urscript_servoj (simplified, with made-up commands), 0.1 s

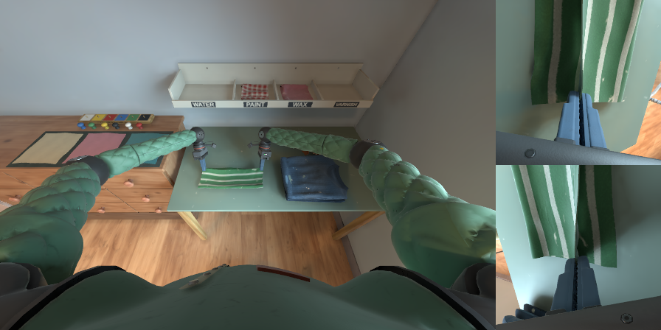R joints 62 24 -91 69 98 -87 -51, 744 -81 805, -54 11 -84, 84 10 -53, 2. L joints 56 37 -81 72 91 -93 -60, 740 269 805, -54 -11 -84, -84 9 53, 2. Torso joints 869. Base. Head 0 52. Camera 143 2 1621, 61 0 -79, 0 -100 0
right: servoj([1.0754, 0.4226, -1.5924, 1.2078, 1.7019, -1.5229, -0.8835])
right: rq_move(251)
left: servoj([0.9716, 0.6514, -1.4110, 1.2607, 1.5883, -1.6278, -1.0522])
left: rq_move(251)
set_torso([0.869])
set_base([0.000, 0.000, 0.0000])
set_head([0.0005, 0.9057])

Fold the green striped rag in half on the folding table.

right: servoj([1.0705, 0.4044, -1.5903, 1.1629, 1.7131, -1.5410, -0.9071])
right: rq_move(255)
left: servoj([0.9741, 0.6264, -1.4148, 1.2121, 1.5919, -1.6464, -1.0692])
left: rq_move(255)
set_base([0.000, 0.000, -0.0001])
